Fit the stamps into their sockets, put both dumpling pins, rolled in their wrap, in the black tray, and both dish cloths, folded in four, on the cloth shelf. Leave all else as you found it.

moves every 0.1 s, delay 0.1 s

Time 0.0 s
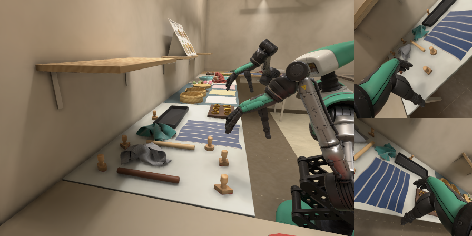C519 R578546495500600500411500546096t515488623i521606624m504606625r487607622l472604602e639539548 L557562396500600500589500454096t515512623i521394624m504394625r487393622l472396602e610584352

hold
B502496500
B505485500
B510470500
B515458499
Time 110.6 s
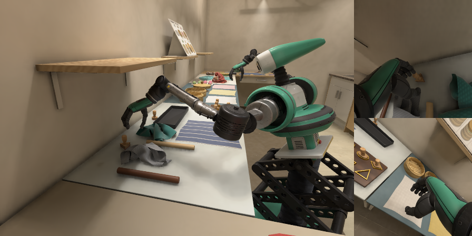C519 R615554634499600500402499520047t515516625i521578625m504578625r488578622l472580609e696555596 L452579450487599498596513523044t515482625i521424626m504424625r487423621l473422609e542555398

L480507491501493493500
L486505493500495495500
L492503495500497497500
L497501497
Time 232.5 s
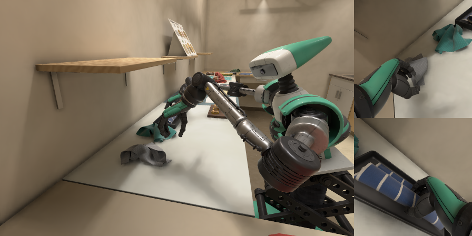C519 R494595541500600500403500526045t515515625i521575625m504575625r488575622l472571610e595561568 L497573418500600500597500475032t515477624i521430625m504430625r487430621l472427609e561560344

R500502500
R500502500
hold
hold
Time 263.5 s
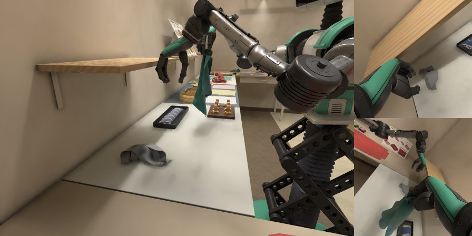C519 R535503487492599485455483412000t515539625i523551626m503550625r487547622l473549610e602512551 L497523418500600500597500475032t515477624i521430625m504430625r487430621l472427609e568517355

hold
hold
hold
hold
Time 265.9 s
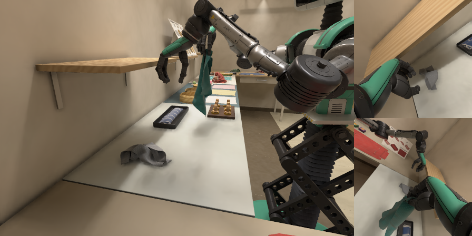C519 R535503487492599485455483412000t515539625i523551626m503550625r487547622l473549610e602512551 L497523418500600500597500475032t515477624i521430625m504430625r487430621l472427609e568517355

hold
hold
hold
hold
hold
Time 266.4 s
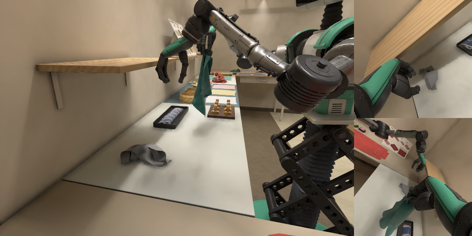C519 R535503487492599485455483412000t515539625i523551626m503550625r487547622l473549610e602512551 L497523418500600500597500475032t515477624i521430625m504430625r487430621l472427609e568517355

hold
hold
hold
hold
hold
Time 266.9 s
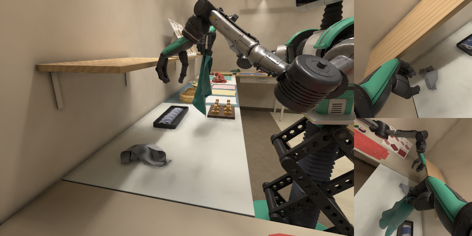C519 R535503487492599485455483412000t515539625i523551626m503550625r487547622l473549610e602512551 L497523418500600500597500475032t515477624i521430625m504430625r487430621l472427609e568517355

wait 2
L501501501501500500500t500505500i500495500m500495500r500494500l500495500
L503503501503501499500t500509500i500491500m500491500r500490500l500491500
L506505502505501498500
L509508503508502497500
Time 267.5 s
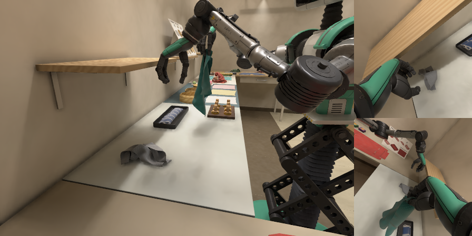C519 R535503487492599485455483412000t515539625i523551626m503550625r487547622l473549610e602512551 L498524419501600502597500474040t515480624i521426625m504425625r487425622l472423609e569518354

L511511505511503496500
L513514507513503495500
L515516509514503494500
L517516509514504494500
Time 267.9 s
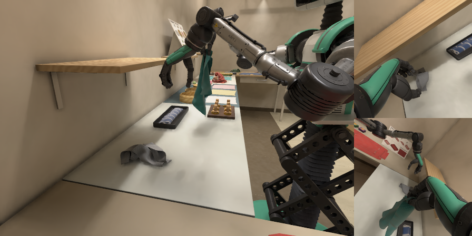C519 R535503487492599485455483412000t515539625i523551626m503550625r487547622l473549610e602512551 L502529421507598517595499470050t515485624i521421625m504421625r487420621l472419609e573521350

L517516509515504494500
L517516508515503494500
L516516508515503494500
L516517508515504494500
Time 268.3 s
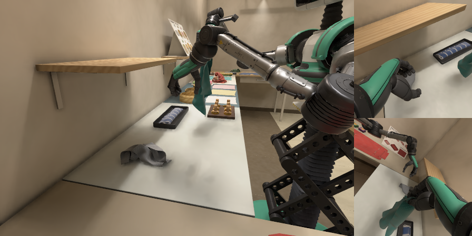C519 R535503487492599485455483412000t515539625i523551626m503550625r487547622l473549610e602512551 L510536426516591538594498465050t515485624i521421625m504421625r487420621l472419609e581526344

L516518508515504494500
L516517509514504494500
L516517510514504494500
L516516512514503494500
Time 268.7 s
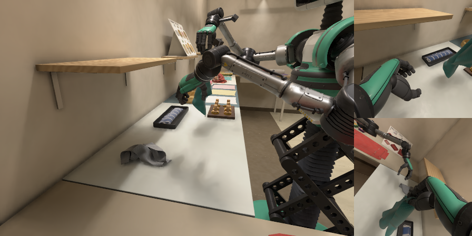C519 R535503487492599485455483412000t515539625i523551626m503550625r487547622l473549610e602512551 L517543431526579555591498459050t515485624i521421625m504421625r487420621l472419609e588530340

L514515516514503494500e509514501
L513514519513504494500
R500500500 L512513522513504493500
L513511525512504493500
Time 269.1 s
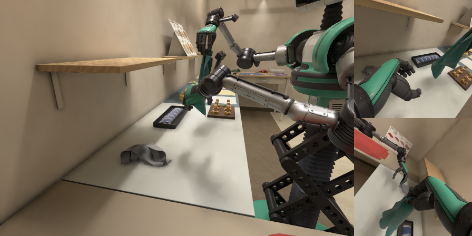C519 R535503487492599485455483412000t515539625i523551626m503550625r487547622l473549610e601512551 L524549438536563568589499454050t515485624i521421625m504421625r487420621l472419609e592537341

L514511527512504493500
L514510528511504493500
L513511529511504493500
L512510529511504494500
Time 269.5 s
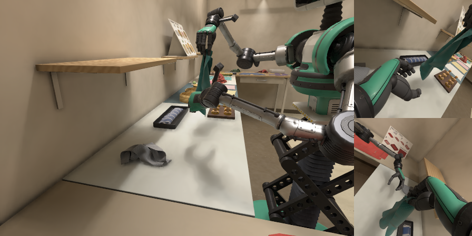C519 R535503487492599485455483412000t515539625i523551626m503550625r487547622l473549610e601512551 L530553450546546576586499448050t515485624i521421625m504421625r487420621l472419609e593547348

L512509528510503494500
L512507526508503495500
L513505524505502497500
L513502522503501499500
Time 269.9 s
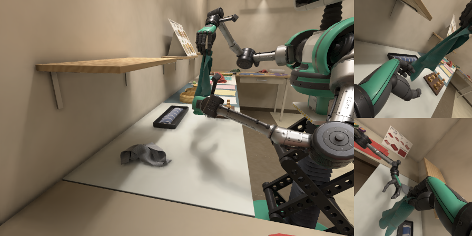C519 R535503487492599485455483412000t515539625i523551626m503550625r487547622l473549610e601512551 L535557462554530579582500443050t515485624i521421625m504421625r487420621l472419609e594555357

L513500520
L511499518
L506500516
L501500514
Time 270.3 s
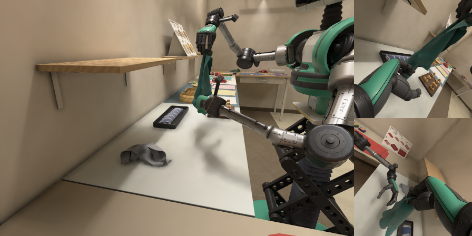C519 R535503487492599485455483412000t515539625i523551626m503550625r487547622l473549610e601512551 L541557471555527579582500443050t515485624i521421625m504421625r487420621l472419609e594558361

L496500511
L492501510
L490501509
L490500509
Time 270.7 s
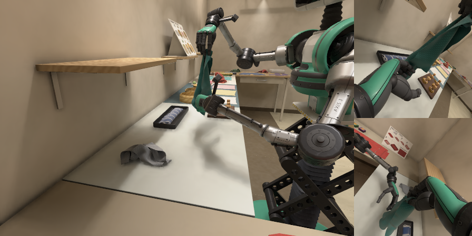C519 R535503487492599485455483412000t515539625i523551626m503550625r487547622l473549610e601512551 L539557477555527579582500443050t515485624i521421625m504421625r487420621l472419609e592559366

L490499509
L491499509
L492499507
L494500505
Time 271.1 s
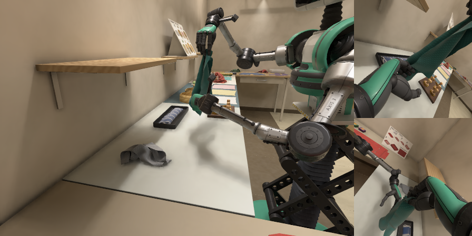C519 R535503487492599485455483412000t515539625i523551626m503550625r487547622l473549610e601512551 L535557481555527579582500442050t515485624i521421625m504421625r487420621l472419609e588559370

L496499503
L498499502
hold
hold
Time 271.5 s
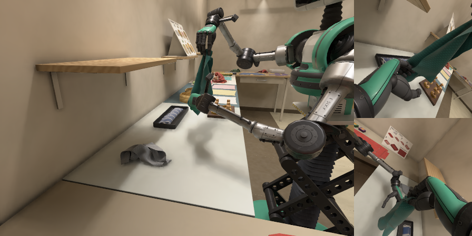C519 R535503487492599485455483412000t515539625i523551626m503550625r487547622l473549610e601512551 L533557482555527579582500443050t515485624i521421625m504421625r487420621l472419609e587559373

hold
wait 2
L500499499
hold
hold
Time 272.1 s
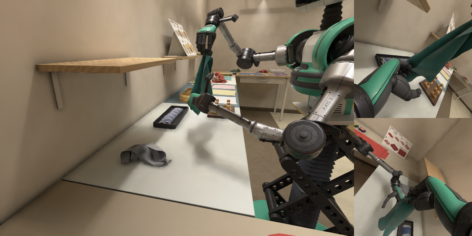C519 R535503487492599485455483412000t515539625i523551626m503550625r487547622l473549610e601512551 L533557482555527579582500443050t515485624i521421625m504421625r487420621l472419609e587559372

hold
hold
hold
hold
hold
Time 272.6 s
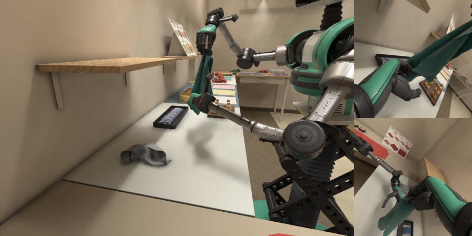C519 R535503487492599485455483412000t515539625i523551626m503550625r487547622l473549610e601512551 L533557482555527579582500443050t515485624i521421625m504421625r487420621l472419609e587559372

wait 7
L500498499
L499495500
L498493500
L498491500
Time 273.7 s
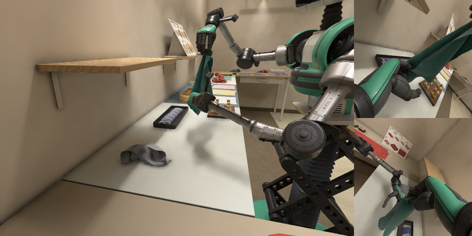C519 R535503487492599485455483412000t515539625i523551626m503550625r487547622l473549610e601512551 L533556482555527579582500443050t515485624i521421625m504421625r487420621l472419609e586558372

L497490499
L497489499
L497488499e494494498
L497488499e494493497
